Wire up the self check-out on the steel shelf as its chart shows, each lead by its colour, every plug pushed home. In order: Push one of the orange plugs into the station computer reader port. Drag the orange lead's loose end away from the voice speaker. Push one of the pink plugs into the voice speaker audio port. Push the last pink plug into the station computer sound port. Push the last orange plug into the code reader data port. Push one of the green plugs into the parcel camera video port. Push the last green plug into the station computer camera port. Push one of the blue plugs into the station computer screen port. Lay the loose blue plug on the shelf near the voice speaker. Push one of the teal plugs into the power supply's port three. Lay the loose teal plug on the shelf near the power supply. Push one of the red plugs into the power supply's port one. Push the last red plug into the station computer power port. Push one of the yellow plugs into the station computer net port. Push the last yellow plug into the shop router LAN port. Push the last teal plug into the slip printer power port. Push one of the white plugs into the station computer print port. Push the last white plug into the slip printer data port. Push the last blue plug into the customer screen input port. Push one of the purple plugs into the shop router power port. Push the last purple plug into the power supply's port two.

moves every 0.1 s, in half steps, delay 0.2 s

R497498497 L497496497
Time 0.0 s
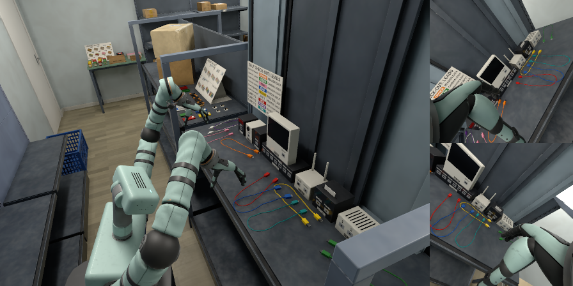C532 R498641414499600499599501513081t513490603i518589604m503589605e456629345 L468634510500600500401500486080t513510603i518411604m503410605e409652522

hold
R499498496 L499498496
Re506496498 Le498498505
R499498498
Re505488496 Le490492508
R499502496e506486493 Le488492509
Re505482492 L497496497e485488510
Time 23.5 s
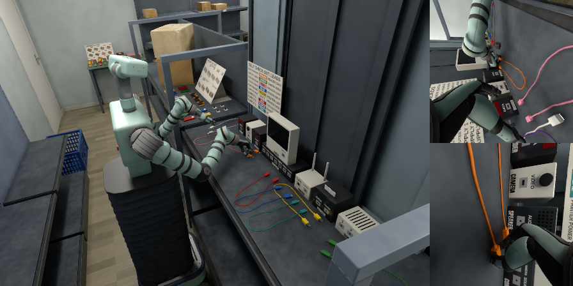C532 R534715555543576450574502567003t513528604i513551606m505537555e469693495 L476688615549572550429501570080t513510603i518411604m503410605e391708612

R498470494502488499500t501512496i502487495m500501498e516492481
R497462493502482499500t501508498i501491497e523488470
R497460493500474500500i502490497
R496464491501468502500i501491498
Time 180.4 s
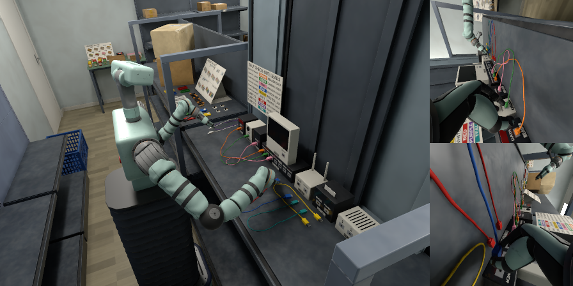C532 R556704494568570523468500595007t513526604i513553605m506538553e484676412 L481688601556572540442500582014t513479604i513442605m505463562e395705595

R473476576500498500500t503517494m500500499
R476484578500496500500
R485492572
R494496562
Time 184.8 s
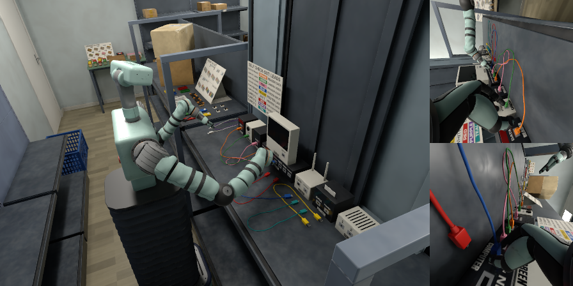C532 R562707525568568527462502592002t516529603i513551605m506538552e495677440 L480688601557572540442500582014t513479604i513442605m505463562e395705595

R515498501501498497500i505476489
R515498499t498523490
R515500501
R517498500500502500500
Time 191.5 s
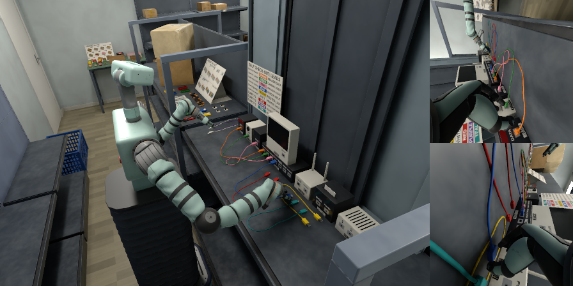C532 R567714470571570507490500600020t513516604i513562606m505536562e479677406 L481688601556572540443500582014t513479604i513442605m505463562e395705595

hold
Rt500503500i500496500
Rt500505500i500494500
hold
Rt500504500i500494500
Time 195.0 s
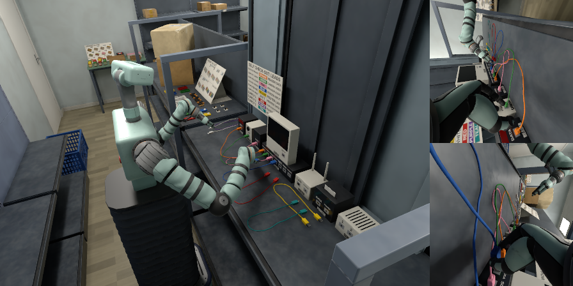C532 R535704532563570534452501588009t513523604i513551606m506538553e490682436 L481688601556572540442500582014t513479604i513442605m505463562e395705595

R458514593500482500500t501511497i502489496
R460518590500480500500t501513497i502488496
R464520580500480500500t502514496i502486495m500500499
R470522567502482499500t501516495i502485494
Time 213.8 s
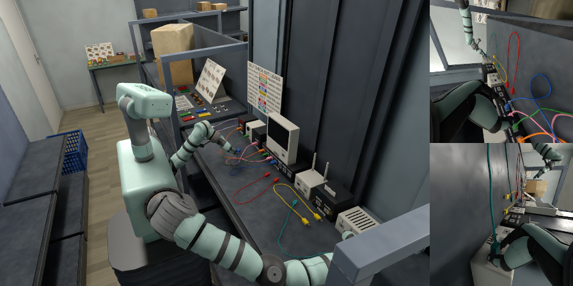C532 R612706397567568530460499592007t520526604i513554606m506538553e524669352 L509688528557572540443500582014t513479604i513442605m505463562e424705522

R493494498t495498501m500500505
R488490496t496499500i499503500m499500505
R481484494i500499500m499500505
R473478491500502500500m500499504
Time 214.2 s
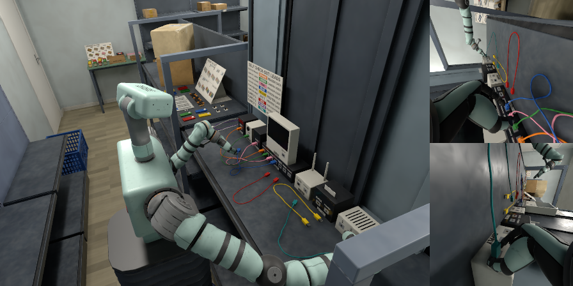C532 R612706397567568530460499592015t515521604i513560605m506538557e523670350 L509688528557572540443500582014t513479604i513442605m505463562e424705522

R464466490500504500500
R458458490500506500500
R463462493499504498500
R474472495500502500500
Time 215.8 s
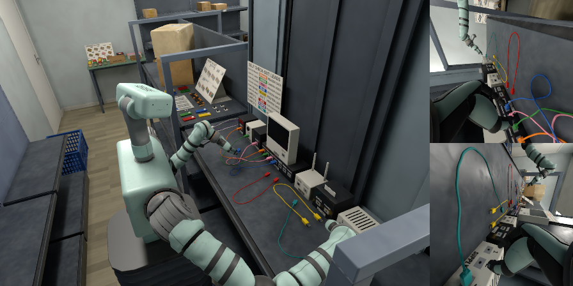C532 R595695406565568534454500589017t513519604i513560605m506537562e517670340 L509688528557572540443500582014t513479604i513442605m505463562e424705522

R456492587501476502500
R456496587500474500500
R456502587500474500500
R456508585499476503500
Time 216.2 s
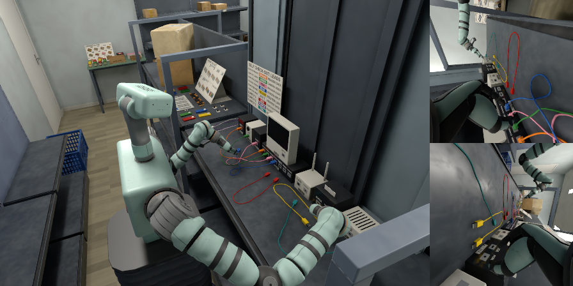C532 R585694429556569546437500577017t513519604i513560605m506537562e521672349 L509688528557572540443500582014t513479604i513442605m505463562e424705522

R455512584499476503500
R457516578500478500500e512504553
R462516570500480500500
R472512551500484500500
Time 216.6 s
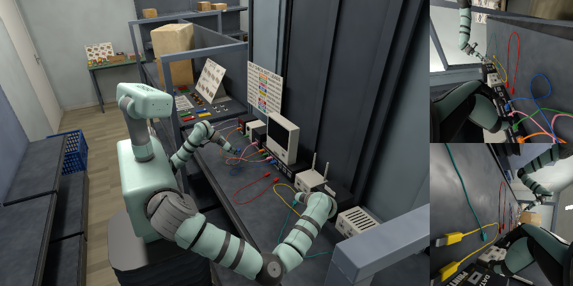C532 R576698448546570554424500565017t513519604i513560605m506537562e524674361 L509688528557572540443500582014t513479604i513442605m505463562e424705522

R482508531500492500500
R490502514500496500500
hold
hold
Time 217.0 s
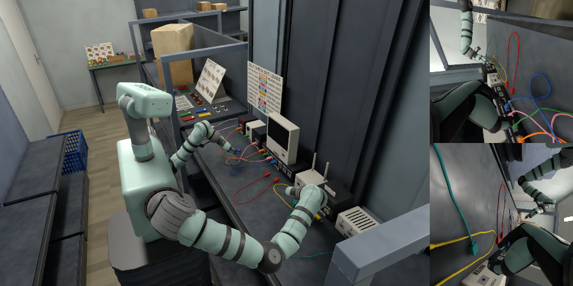C532 R571700456542570558419500559017t513519604i513560605m506537562e524674367 L509688528557572540443500582014t513479604i513442605m505463562e423705522

hold
hold
R501508502
R502522506500502500500
R505538509500504500500
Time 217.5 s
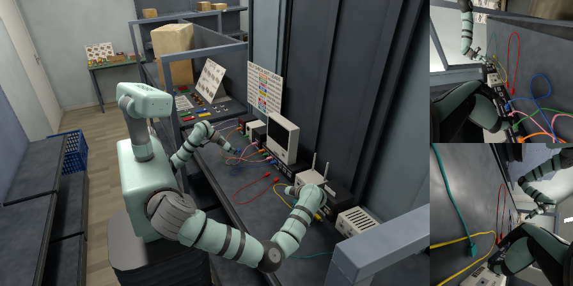C532 R571700456541570558419500558017t513519604i513560605m506537562e524674368 L509688528557572540443500582014t513479604i513442605m505463562e423705522

R506548511
R505544507499502498500
R501534504499502498500
R498522501
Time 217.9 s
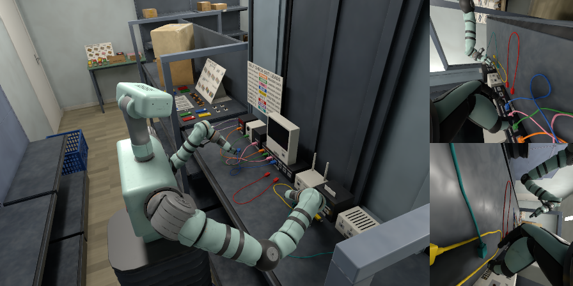C532 R573710459542570557420500560017t513519604i513560605m506537562e523678372 L509688528557572540443500582014t513479604i513442605m505463562e423705522

R497512497
R497504497
hold
hold
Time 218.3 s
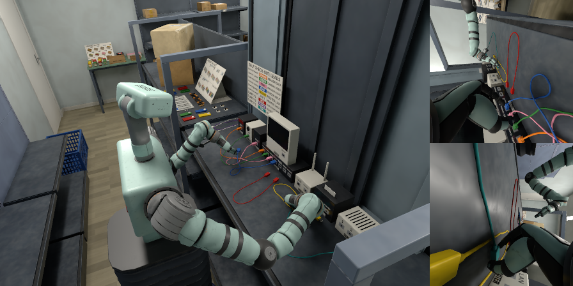C532 R573715459543570557420500560017t513519604i513560605m506537562e522680373 L509688528557572540443500582014t513479604i513442605m505463562e423705522

Rt500505500i500497500
hold
hold
Rt500504500i500497500
hold
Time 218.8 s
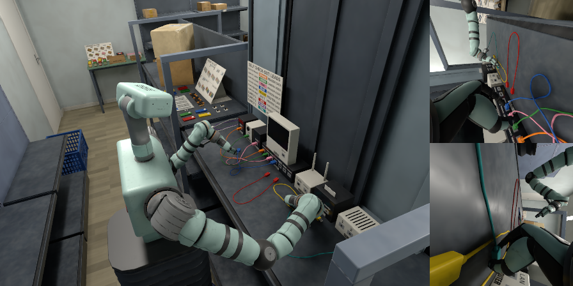C532 R573715459543570557420500560011t513523604i513557605m506537562e522680373 L509688528557572540443500582014t513479604i513442605m505463562e423705522

Rt500503500i500497500
Rt500503500i500497500
Rt500503500i500497500
Rt500503500i500497500
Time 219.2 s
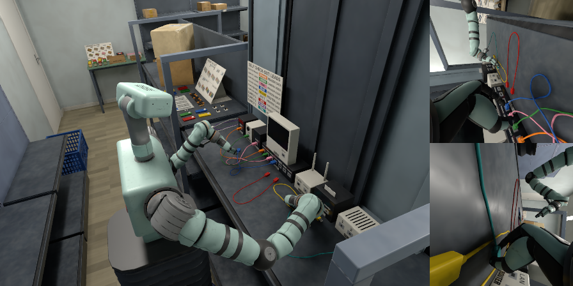C532 R573715459543570557420500560007t513526604i513554605m506537562e522680373 L509688528557572540443500582014t513479604i513442605m505463562e423705522

Rt500501500i500499500
Rt500507498i501493498m500500499
Rt501513496i502488496m500500497
Rt501515495i502486495
Rt501515495i502485495m500500497
Rm500500497
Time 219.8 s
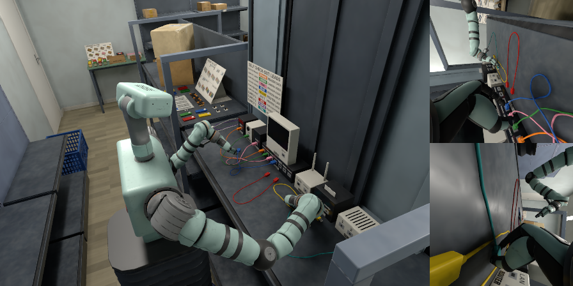C532 R573715459543570557420500560003t513528604i513552605m506537560e522680373 L509688528557572540443500582014t513479604i513442605m505463562e423705522

hold
Rm500500497
hold
hold
Rm500500498
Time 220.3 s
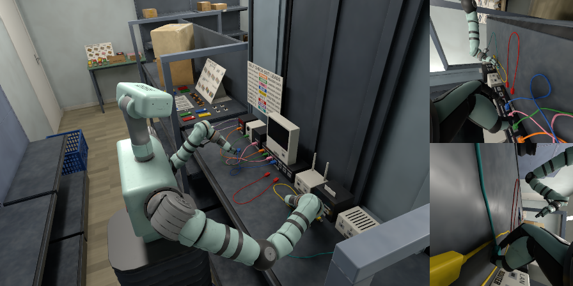C532 R573715459543570557420500560003t513528604i513552605m506537555e522680373 L509688528557572540443500582014t513479604i513442605m505463562e423705522

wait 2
R497492497m500501498
R497484493500502500500
R497472480500506500500
R497464463500510500500
R499460441500514500500
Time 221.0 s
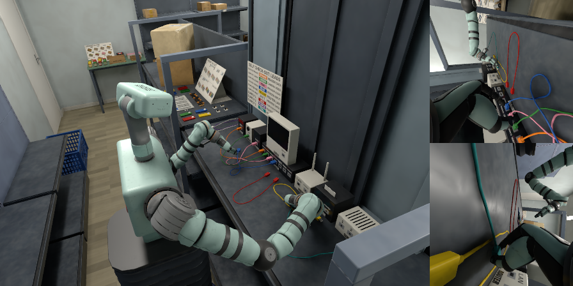C532 R573713458544570556421500561004t513528604i513552605m506538553e522679370 L509688528557572540443500582014t513479604i513442605m505463562e423705522

R505462423500518500500
R507472412500520500500
R510482408503520501500
R511490406502518499500
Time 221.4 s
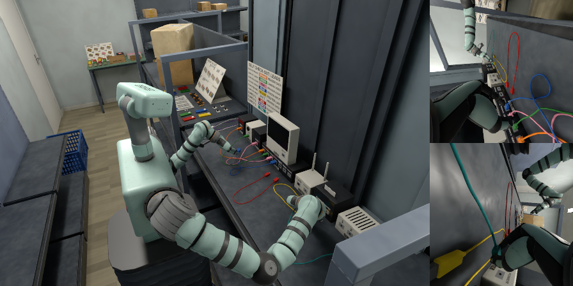C532 R574705444551570550429501570004t513528604i513552605m506538552e519678354 L509688528557572540443500582014t513479604i513442605m505463562e423705522

R511498406500518500500
R514506407500518500500
R517514410500518500500
R519522420500520500500
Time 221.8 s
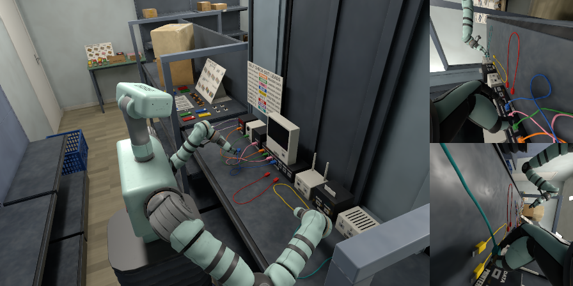C532 R577704423557570543440500580004t513528604i513552605m506538552e512677339 L509688528557572540443500582014t513479604i513442605m505463562e423705522

R516528434500520500500
R512530453498516501500
R508528471498512501500e488506492
R503522486500508500500e494504496
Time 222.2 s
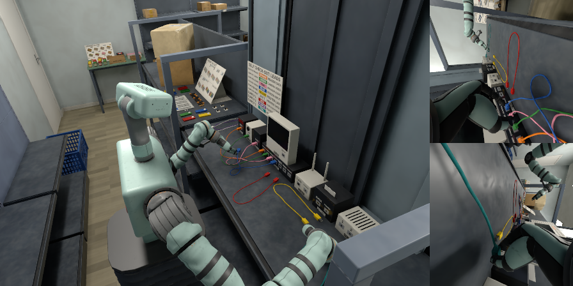C532 R582711405563570533453500588004t513528604i513552605m506538552e506678333 L509688528557572540443500582014t513479604i513442605m505463562e424705522

R500512496
R500504500499502498500
hold
Rt502515494
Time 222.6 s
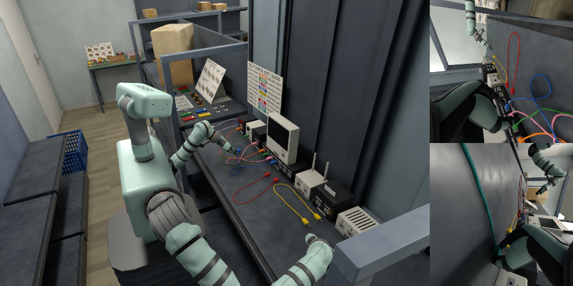C532 R582715403564570531456500590004t513528604i513552605m506538552e505679332 L509688528557572540443500582014t513479604i513442605m505463562e424705522

hold
Rt502511496i502489496
Rt501504499i501496499
Rt500499500i500501500
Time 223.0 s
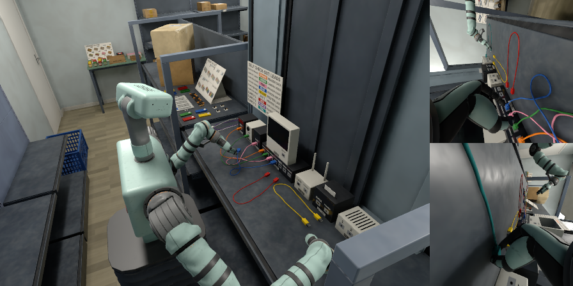C532 R583715403565570531457500590003t513529604i513552605m506538552e505679332 L509688528557572540443500582014t513479604i513442605m505463562e424705522

Rt500498500i500501500
Ri500502500
Rt500498500i500502500
Rt500493500i500506500m500500502
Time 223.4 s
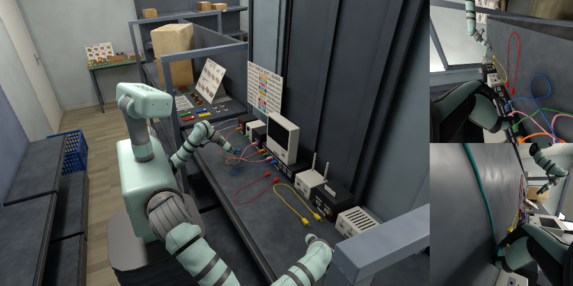C532 R583715403565570531457500590007t513526604i513554605m506538552e505679332 L509688528557572540443500582014t513479604i513442605m505463562e424705522

Rm500499505
Rt500494500
Rm499500505
Rm499500505
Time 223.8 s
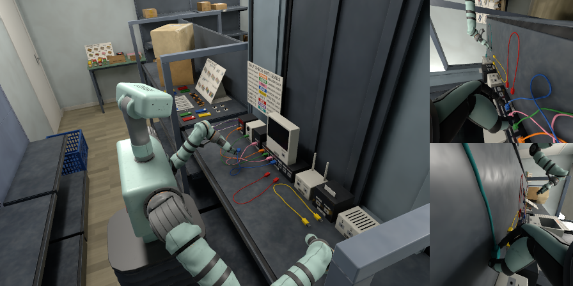C532 R583715403565570531457500590015t513520604i513559605m506537556e505679332 L509688528557572540443500582014t513479604i513442605m505463562e424705522

hold
Rm500500502
Rm500500501
R497496499m500500501
R497490499
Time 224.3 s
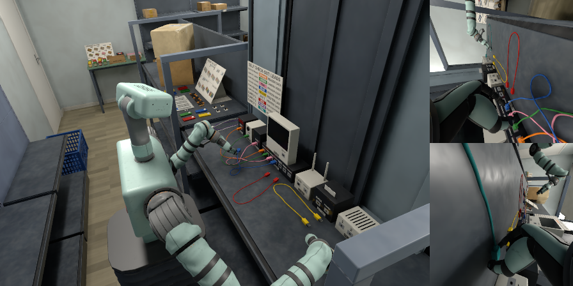C532 R583715403565570531457500590017t513519604i513560605m505537561e505679332 L509688528557572540443500582014t513479604i513442605m505463562e424705522

R497480499m500500501
R498460501
R497444503
R496448501
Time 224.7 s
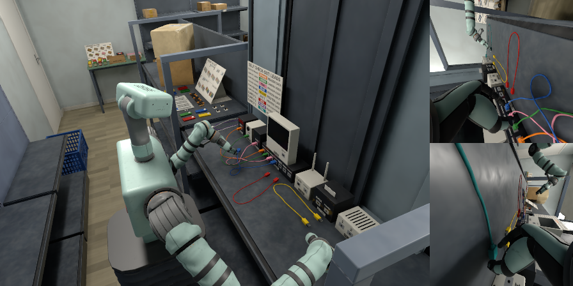C532 R583710403565570531457501590017t513519604i513560605m505537562e506677331 L509688528557572540443500582014t513479604i513442605m505463562e424705522

R498462501
R498478501
hold
hold
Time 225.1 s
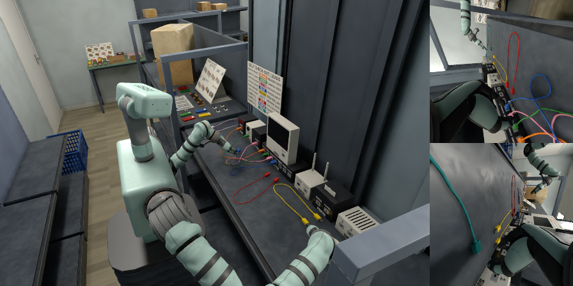C532 R582702403565570531457501590017t513519604i513560605m505537562e507673329 L509688528557572540443500582014t513479604i513442605m505463562e424705522

hold
R495496515500498500500
R489492532
R483488558501496502500
R477486579501492502500
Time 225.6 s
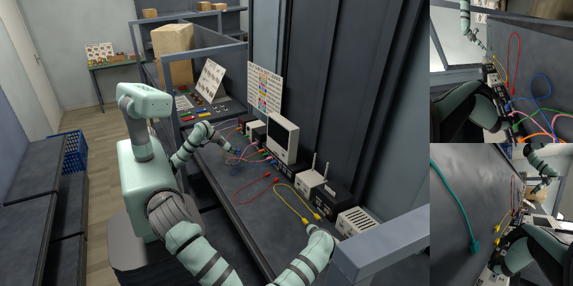C532 R582702405564570531456500590017t513519604i513560605m505537562e508673331 L509688528557572540443500582014t513479604i513442605m505463562e424705522

R475482591500490500500
R472482596500490500500
R473482598502490499500
R473484598502490499500
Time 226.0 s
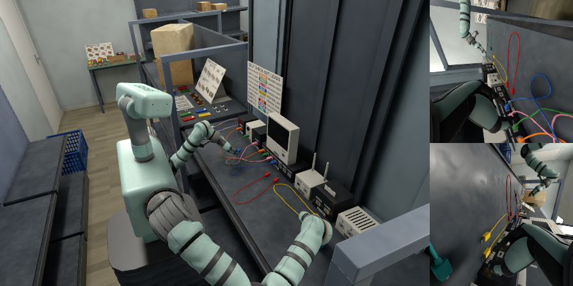C532 R577699426561571535450500587017t513519604i513560605m505537562e514674339 L509688528557572540443500582014t513479604i513442605m505463562e424705522

R471486599500492500500
R469488599500492500500
R469490599502490499500
R471492597502490499500
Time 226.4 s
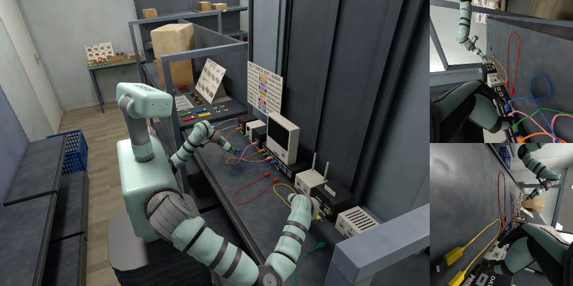C532 R571697448559571539445500583017t513519604i513560605m505537562e521675353 L509688528557572540443500582014t513479604i513442605m505463562e424705522

R472494596500490500500
R473496598500490500500
R473502598500492500500
R471506599500492500500
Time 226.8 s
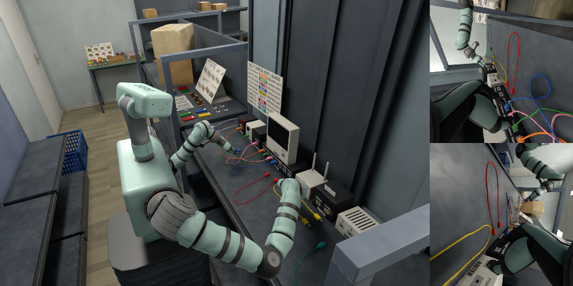C532 R566697467556571543439500579017t513519604i513560605m505537562e524675371 L509688528557572540443500582014t513479604i513442605m505463562e424705522

R474508594501492497500
R476510584501492497500
R480508561500494500500
R486506535500496500500
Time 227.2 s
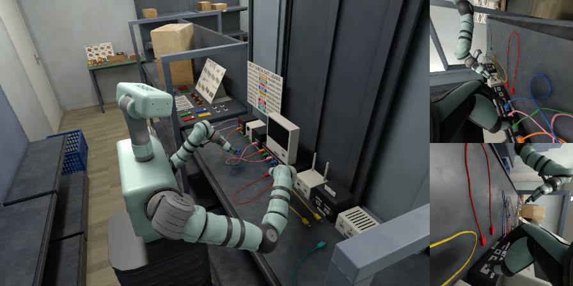C532 R560699491553570547433500575017t513519604i513560605m505537562e524674390 L509688528557572540443500582014t513479604i513442605m505463562e424705522

R492502514
hold
hold
hold
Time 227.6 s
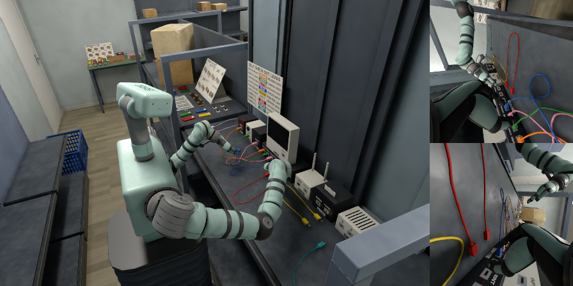C532 R558700497552571548432500573017t513519604i513560605m505537562e523674395 L509688528557572540443500582014t513479604i513442605m505463562e423705522

R499496498
hold
R500502500
R503514503
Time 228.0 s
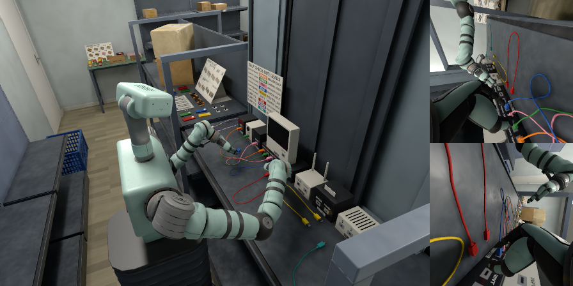C532 R558700497552570548432500573017t513519604i513560605m505537562e523674395 L509688528557572540443500582014t513479604i513442605m505463562e423705522

R506530504502498499500
R507542506
R504544505500498500500
R501538504
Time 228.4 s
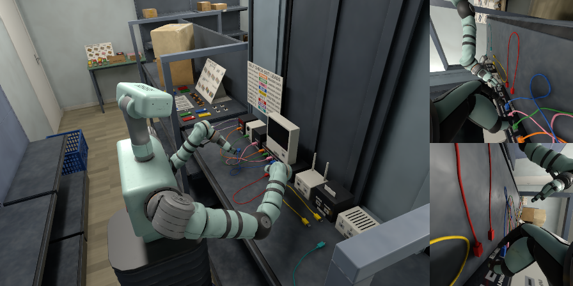C532 R560707498552570549431500573017t513519604i513560605m505537562e521676397 L509688528557572540443500582014t513479604i513442605m505463562e423705522

R500530500
R499520498
R499508496
R497500497
